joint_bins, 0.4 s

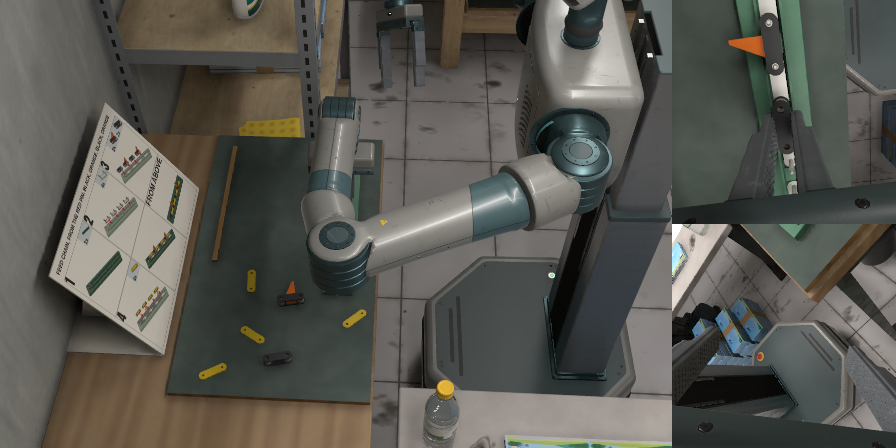R joints 46 83 -54 136 -65 60 -172, 359 -247 105, -8 68 -73, 51 -60 -61, 128. L joints 89 28 -94 121 87 -86 2, 482 75 60, 0 0 -100, -100 1 0, 15. Torso joints 687. Base. Camera 399 1239 1496, 5 -61 -79, -100 -5 -3

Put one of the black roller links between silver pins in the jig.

128 128 128 128 128 128 128 255 126 128 127 128 125 129 128 19 128 128 128 128
